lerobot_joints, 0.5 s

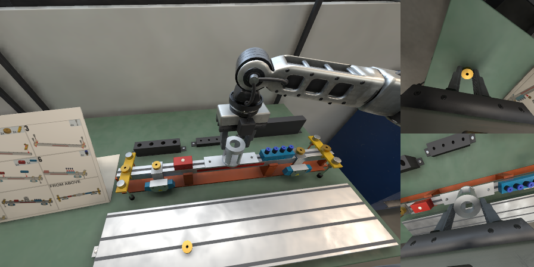R joints 83 42 -82 115 -93 95 73, 388 -141 177, 0 -1 -100, -1 -100 1, 57. L joints 98 115 -127 101 -100 62 -86, 188 564 13, 0 0 -100, 97 25 0, 25. Torso joints 453. Base. Head -7 46. Camera 120 -10 507, 69 -8 -72, -12 -99 0
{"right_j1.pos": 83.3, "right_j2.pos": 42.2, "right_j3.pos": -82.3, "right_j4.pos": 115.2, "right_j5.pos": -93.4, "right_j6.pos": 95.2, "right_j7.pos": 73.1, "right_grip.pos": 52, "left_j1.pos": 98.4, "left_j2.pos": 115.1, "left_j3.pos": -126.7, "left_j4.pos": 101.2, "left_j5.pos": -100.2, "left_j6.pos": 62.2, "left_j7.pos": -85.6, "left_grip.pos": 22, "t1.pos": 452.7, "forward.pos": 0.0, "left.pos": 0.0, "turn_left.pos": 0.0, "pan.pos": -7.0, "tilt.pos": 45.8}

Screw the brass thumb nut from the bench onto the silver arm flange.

{"right_j1.pos": 83.4, "right_j2.pos": 42.2, "right_j3.pos": -82.2, "right_j4.pos": 115.1, "right_j5.pos": -93.3, "right_j6.pos": 95.4, "right_j7.pos": 73.1, "right_grip.pos": 68, "left_j1.pos": 98.3, "left_j2.pos": 115.2, "left_j3.pos": -126.3, "left_j4.pos": 101.4, "left_j5.pos": -100.1, "left_j6.pos": 62.5, "left_j7.pos": -85.6, "left_grip.pos": 0, "t1.pos": 452.8, "forward.pos": -0.2, "left.pos": 0.0, "turn_left.pos": 0.0, "pan.pos": -6.9, "tilt.pos": 45.8}
